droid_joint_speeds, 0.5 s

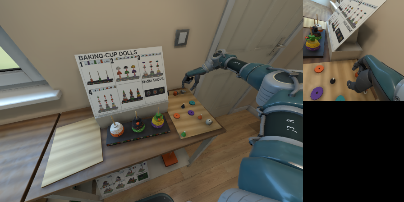R joints 107 56 -121 50 -29 78 116, 593 -383 901, -16 21 -97, 61 79 7, 22, tips 15 21 125, 15 73 126, 6 44 74, -10 40 66, -22 39 60. Torso joints 557. Base. Head -14 43. Camera 134 -26 1283, 71 -18 -69, -25 -97 0

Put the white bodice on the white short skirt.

[-0.05, 0.02, -0.06, 0.02, -0.03, -0.52, 0.48, 0.77, 0.000, 0.000, 0.000, 0.000, 0.000, 0.000, 0.000, 0.000, 0.000, 0.000, 0.000, 0.000, 0.000, 0.000, 0.000, 0.000, 0.000, 0.000, 0.000, 0.00, 0.00]
